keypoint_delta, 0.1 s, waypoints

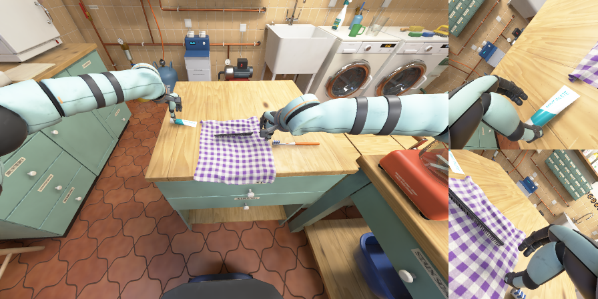R 147 359 385, -2 99 15, -12 -15 98, 40, tips 13 13 105, 18 65 105, 3 66 105. L -187 370 501, 0 100 1, -10 1 -99, 47, tips 12 -9 104, 18 -69 105, 4 -69 106. Base. Head -3 34. Camera 1246, 1 76 65, 100 -1 0

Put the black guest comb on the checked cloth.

R476503495498499527499492514t500503500i500498500m500498500 L500500499500501507498499498t500499500i500501500m500502500 B501500500 E500501
